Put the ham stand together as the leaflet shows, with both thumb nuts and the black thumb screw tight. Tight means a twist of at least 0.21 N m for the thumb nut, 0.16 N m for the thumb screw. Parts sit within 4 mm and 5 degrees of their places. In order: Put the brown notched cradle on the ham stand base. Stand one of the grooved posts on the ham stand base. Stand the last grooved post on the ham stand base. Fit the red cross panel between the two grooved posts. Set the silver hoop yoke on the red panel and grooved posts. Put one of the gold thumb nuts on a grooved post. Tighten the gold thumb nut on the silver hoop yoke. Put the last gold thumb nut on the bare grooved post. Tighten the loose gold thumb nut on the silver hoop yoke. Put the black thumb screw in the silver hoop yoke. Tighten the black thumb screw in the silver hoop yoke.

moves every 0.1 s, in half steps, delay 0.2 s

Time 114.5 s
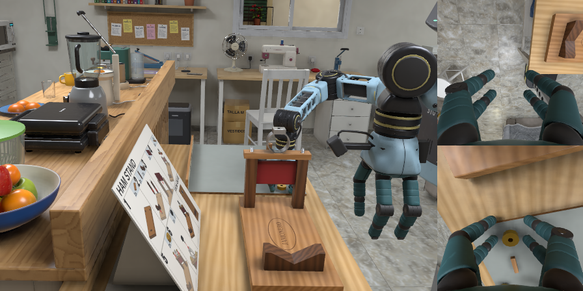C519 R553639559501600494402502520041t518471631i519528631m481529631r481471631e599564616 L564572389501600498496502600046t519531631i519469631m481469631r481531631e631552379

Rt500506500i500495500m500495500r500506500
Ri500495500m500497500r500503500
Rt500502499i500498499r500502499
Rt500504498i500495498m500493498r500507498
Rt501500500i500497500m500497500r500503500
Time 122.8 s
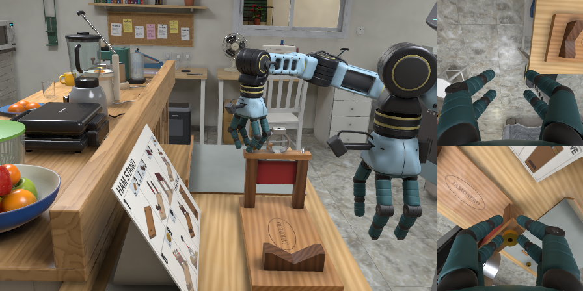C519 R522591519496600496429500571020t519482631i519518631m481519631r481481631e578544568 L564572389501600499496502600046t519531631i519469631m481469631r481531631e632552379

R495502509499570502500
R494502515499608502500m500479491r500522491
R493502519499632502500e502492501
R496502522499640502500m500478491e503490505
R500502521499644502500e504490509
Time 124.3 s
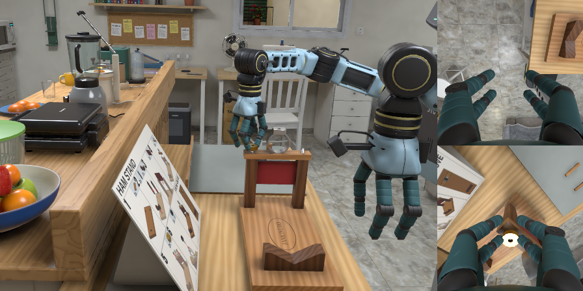C519 R525591522495600504571500571020t519482631i519518631m481519631r481481631e579541572 L564572389501600499496502600046t519531631i519469631m481469631r481531631e632552379

Ri500509500m500487493r500512493
Rm500489494r500510494
Rm500490495r500509495
Rm500491496r500508496
Rm500492497r500506497
Rm500494498r500505498
Rm500495498r500504499
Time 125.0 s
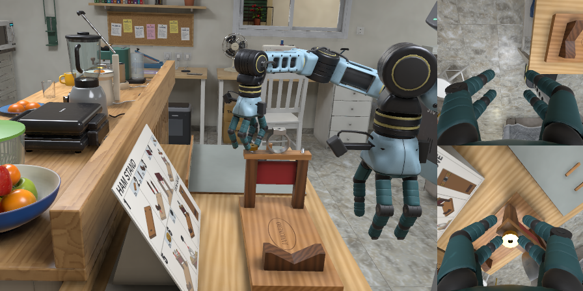C519 R525591522495600504571500571038t519473631i519527631m481520629r481480629e579541572 L564572389501600499496502600046t519531631i519469631m481469631r481531631e632552379

R504494501m500497499r500503500
R504484501m500498499r500502500
R504478501m500499500r500501500
R503474503498502501500m500500501r500500501
R503482503m500502501r500496501
R503488505m500506502r500494502
Rm500507501r500494501
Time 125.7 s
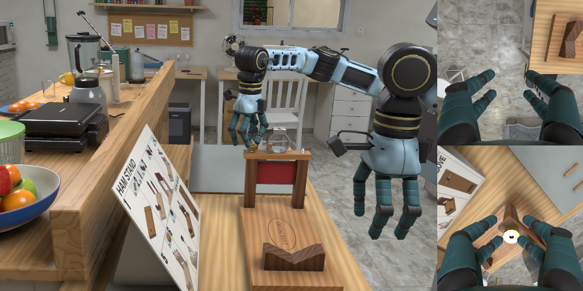C519 R525589522495600504571501571038t519473631i519527631m481520629r481480629e579540572 L564572389501600499496502600046t519531631i519469631m481469631r481531631e632552379

hold
hold
hold
R500498500499458502500t500508500i500493500m500494501r500507501
R497498497499416502500t500512500i500488500m500489501r500511501
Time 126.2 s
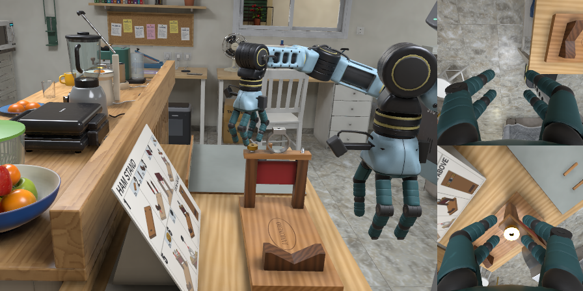C519 R525587522495600504571501570038t519473631i519527631m481526631r481474631e580539572 L564572389501600499496502600046t519531631i519469631m481469631r481531631e632552379

R496498491500382500500t500513500i500488500m500489500r500512500
R498498485500370500500t500506500i500491500m500491500
R499498483500366500500t500507497i500489496m500489496r500512496
R503498482500364500500t500504500i500496500m500496500r500505500
R507498481500364500500t500507497i500490496m500491496r500510496
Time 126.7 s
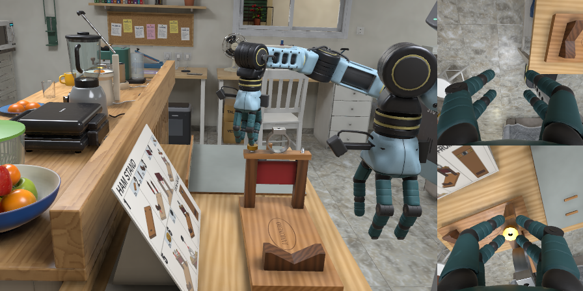C519 R524587522494600500527501596014t519485631i519515631m481516631r481484631e579541570 L564572389501600498496502600046t519531631i519469631m481469631r481531631e632552379

R511498482500364500500t500513494i500482491m500482491r500518491
R515498483500364500500t500502499i500497499m500497499r500503499
R516500486500372500500t500505499i500492497m500491497r500509497
R513508491500406500500t500497502i500503502m500503502r500498502
R507514498498454499500t500503499i500494498m500494498r500507497
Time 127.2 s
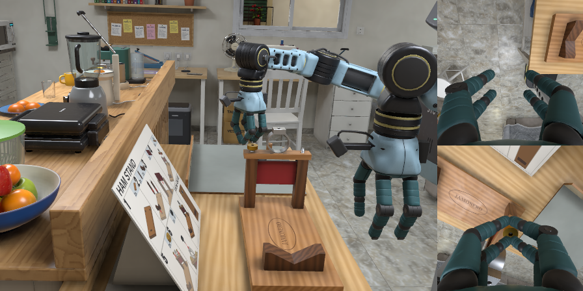C519 R522587519496600496440501580000t519493628i519505628m481507628r481495628e578542567 L564572389501600499496502600046t519531631i519469631m481469631r481531631e632552379

R498514506498524499500t500496502i500505503m500504502r500495502
R492510514498584499500i500505502r500495502
R488504520500626500500
R490504522500646500500m500503502r500495502e504492501
R493504525499656502500m500503502r500495502
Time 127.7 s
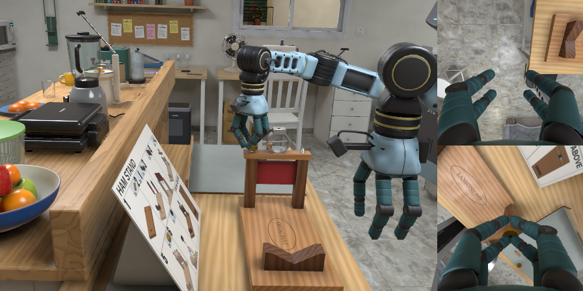C519 R522589519497600494424501564002t519490631i519508630m481508629r481493629e578544568 L564572389501600499496502600046t519531631i519469631m481469631r481531631e632552379

R497504526499658502500m500504502r500495502
R501504527499658502500r500494502
R507506527500658500500m500505502
R512506524500658500500r500493502
R514504523500652500500m500506503
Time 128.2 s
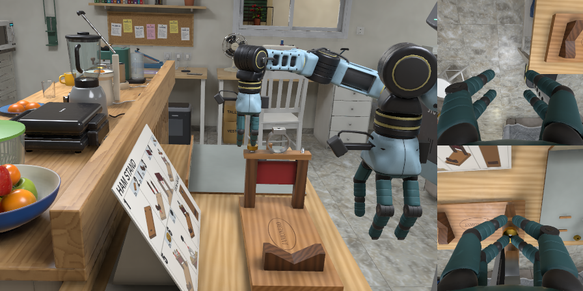C519 R523589522494600499514502599006t519489631i519511631m481509630r481492630e579542570 L564572389501600499496501600046t519531631i519469631m481469631r481531631e632552379

R512498516500612500500r500493503
R507490510500558500500m500507503
R500490500500482500500
R494492492500418500500r500497501
R492494485502374501500m500499499r500502499
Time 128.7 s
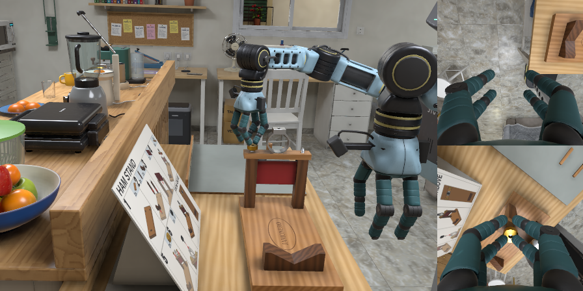C519 R526588523495600504585502553006t519489631i519511631m481511631r481487632e580540574 L564572389501600499496501600046t519531631i519469631m481469631r481531631e632552379

R493498481502354501500m500497499r500504499
R495500480500348500500r500504499
R502500480500344500500m500497499
R505500481499344502500r500501499
R512500480499344502500e499502487
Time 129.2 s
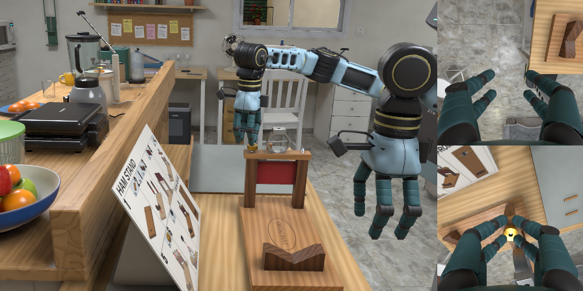C519 R524587522494600500526501596006t519489631i519511631m481513632r481488632e579542570 L564572389501600499496502600046t519531631i519469631m481469631r481531631e632552379

R515500483500344500500e500500492
R516498486500352500500
R515498490500390500500
hold
hold
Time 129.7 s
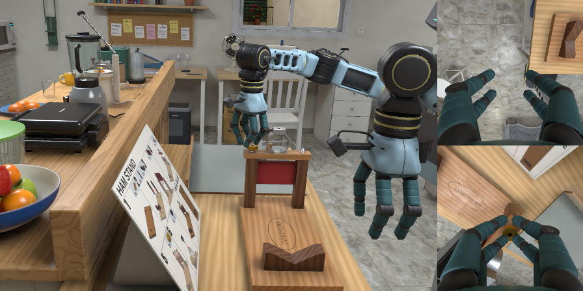C519 R522587519496600495429501571006t519489631i519511631m481511631r481489631e579542568 L564572389501600499496502600046t519531631i519469631m481469631r481531631e632552379

hold
hold
hold
R501506502
R501512502500508500500
R496514507500546500500
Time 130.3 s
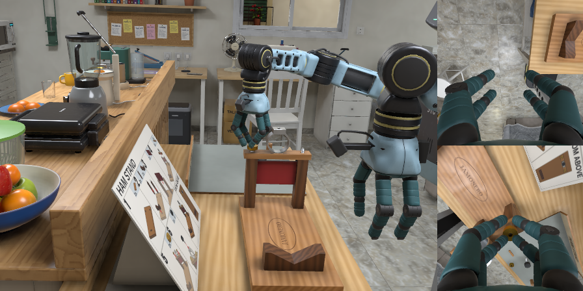C519 R523587518498600494413501549006t519489631i519511631m481511631r481489631e578542568 L564572389501600499496502600046t519531631i519469631m481469631r481531631e632552379

R490508512500592500500
R489508518498628499500
R490508522498648499500
R492508527498654499500
R498508529500658500500r500500501
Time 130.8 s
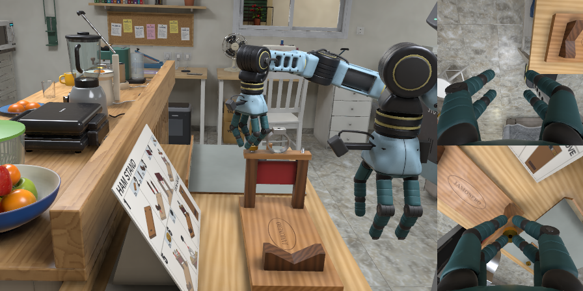C519 R522588519496600495436501577006t519489631i519511631m481511631r481489631e578543568 L564572389501600499496501600046t519531631i519469631m481469631r481531631e632552379

R502508530500658500500
R509508527500658500500m500501501
R513508527500658500500
R517508521500650500500e509484526
R515500515502610501500e508484515
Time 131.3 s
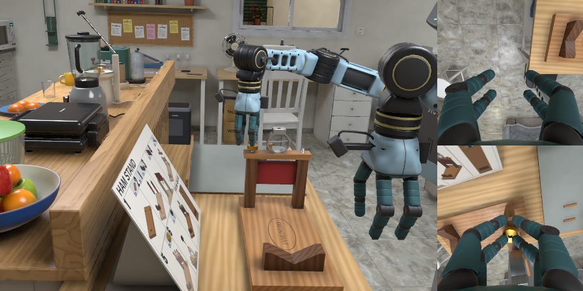C519 R524588522494600500535502594006t519489631i519511631m481510631r481489631e579542571 L564572389501600499496501600046t519531631i519469631m481469631r481531631e632552379

R509492507502558501500r500501501
R498490499502482501500
R492492491502418501500
R492494485502374501500
R493496481500354500500r500500499
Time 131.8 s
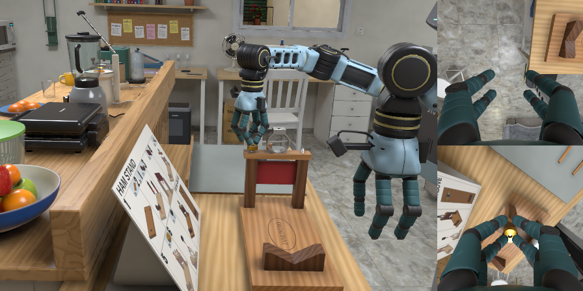C519 R526588523495600504584502555006t519489631i519511631m481511631r481489632e580539575 L563572389501600499496502600046t519531631i519469631m481469631r481531631e632552379

R495498480500346500500
R500500479500344500500r500499499
R506500479500344500500
R510500480499344502500
R514500481499344502500
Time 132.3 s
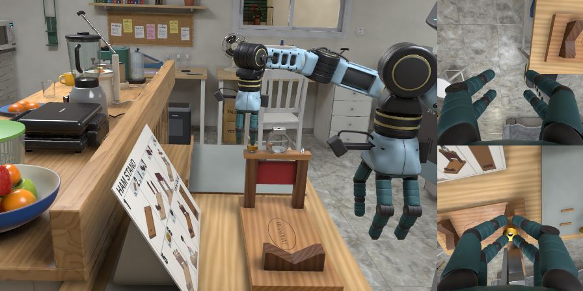C519 R523587521494600499506501600006t519489631i519511631m481511631r481490631e579542569 L564572389501600498496502600046t519531631i519469631m481469631r481531631e632552379

R517502484500352500500
R515508490500390500500
R509514496500444500500
R501514504500520500500
R493508510500584500500
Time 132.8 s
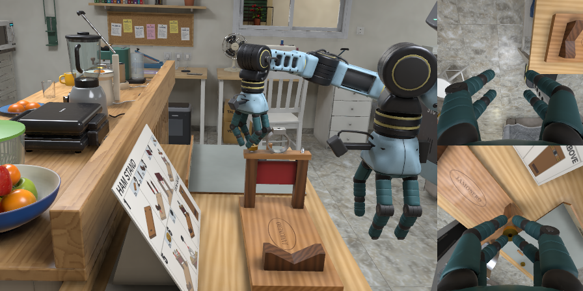C519 R522588518497600494419501558006t519489631i519511631m481511631r481489631e578543568 L564572389501600499496502600046t519531631i519469631m481469631r481531631e632552379

R489508518498628499500e501494496
R490508522498648499500
R492508527498656499500
R496508528498658499500r500500501
R501508527500660500500
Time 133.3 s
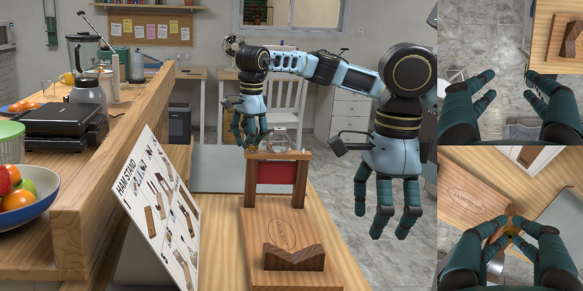C519 R523589520495600496453501588006t519489631i519511631m481511631r481489631e578543568 L564572389501600499496501600046t519531631i519469631m481469631r481531631e632552379

R507508527499660502500
R512508524499660502500
R517506521500652500500
R515500515500612500500
R508492509500558500500
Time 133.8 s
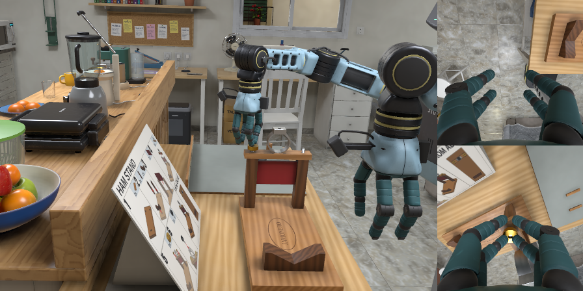C519 R525589522494600502554502584006t519489631i519511631m481511631r481489631e579541572 L564572389501600499496501600046t519531631i519469631m481469631r481531631e631552379

R498492499500482500500
R491492493500418500500
R491496487502374501500
R495498482502354501500
R497500480502348501500
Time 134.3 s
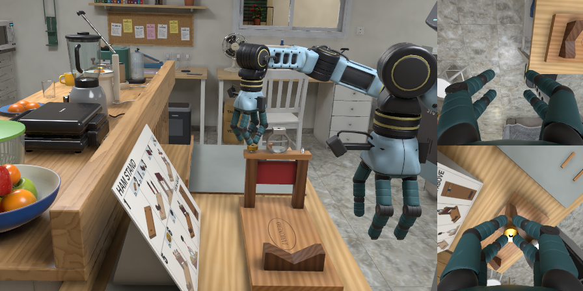C519 R525588523495600503576502565006t519489631i519511631m481511631r481489632e580540574 L563572389501600499496502600046t519531631i519469631m481469631r481531631e632552379

R500498477500346500500
R504498478500344500500
R510498480500344500500
R515498483500344500500e498500491
R516500486500352500500e499500496
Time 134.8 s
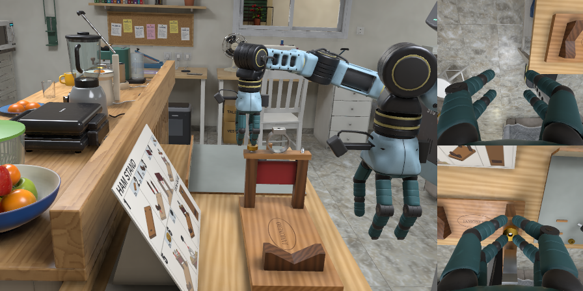C519 R523587521494600498485501599006t519489631i519511631m481512632r481489632e579542568 L564572389501600498496502600046t519531631i519469631m481469631r481531631e632552379

R515500490500390500500
hold
R506498500498472499500
hold
hold
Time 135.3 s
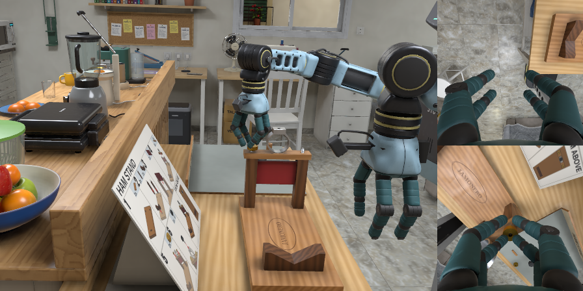C519 R523588518498600495415501552006t519489631i519511631m481512632r481489632e578543568 L564572389501600498496502600046t519531631i519469631m481469631r481531631e632552379

hold
R501500502
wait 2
R503508503
R503514503499508502500
R498514508499548502500
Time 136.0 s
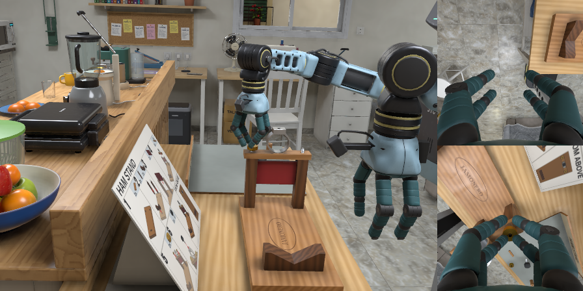C519 R522588518498600494412502548006t519489631i519511631m481512632r481489632e578543568 L564572389501600499496502600046t519531631i519469631m481469631r481531631e632552379

R492510512500594500500
R487510517500630500500m500499500
R488510521500648500500
R490510526500654500500m500499500
R496510528498656499500
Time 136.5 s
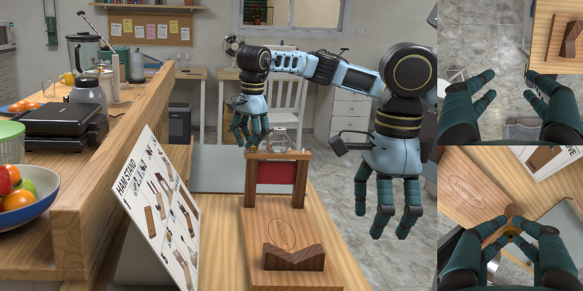C519 R523588519496600495436501577006t519489631i519511631m481512631r481489631e578543568 L564572389501600499496501600046t519531631i519469631m481469631r481531631e632552379

R502508530498658501500m500498500
R509508527499658502500
R514508525500658500500e509488527
R515508521500650500500m500499500e508486523
R513500514500612500500r500500499
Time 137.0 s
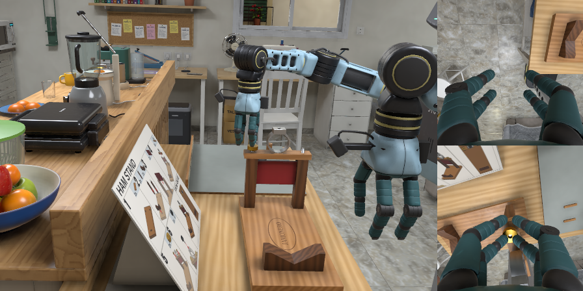C519 R524589522493600500535502594006t519489631i519511631m481511631r481489631e579542572 L564572389501600499496501600046t519531631i519469631m481469631r481531631e632552379

R508494509500558500500
R500492500500482500500
R494490492502418501500r500500501
R492492485502374501500m500501500r500500501
R493496481502354501500
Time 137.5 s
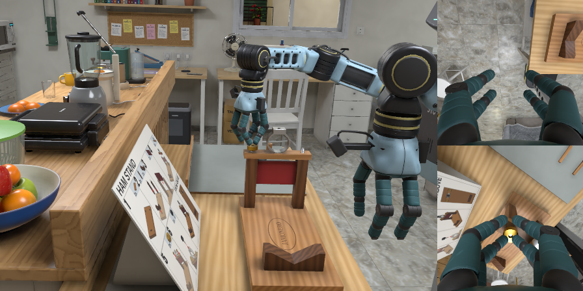C519 R526588523495600504583502555006t519489631i519511631m481510631r481489630e580540575 L563572389501600499496502600046t519531631i519469631m481469631r481531631e632552379

R495500480500346500500
R500502479500344500500
R506500479500344500500
R510500478500344500500
R516498480500344500500
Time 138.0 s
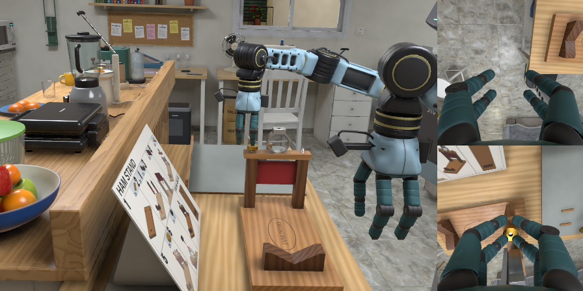C519 R523588521494600499506501600006t519489631i519511631m481511631r481489631e579542569 L564572389501600499496502600046t519531631i519469631m481469631r481531631e632552379

R517500484500352500500
R515506490499390502500
R509514496500444500500
R500514506498520499500
R492510512498584499500
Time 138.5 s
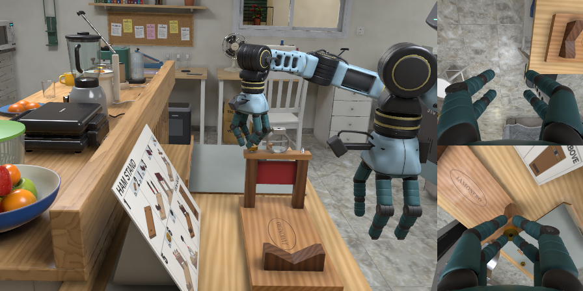C519 R523588518497600495419501558006t519489631i519511631m481511631r481489631e578543568 L564572389501600499496501600046t519531631i519469631m481469631r481531631e632552379

R486508519498628499500e502494499
R487508523500648500500
R490506526500656500500
R496506528500658500500
R503506528499658502500m500500501
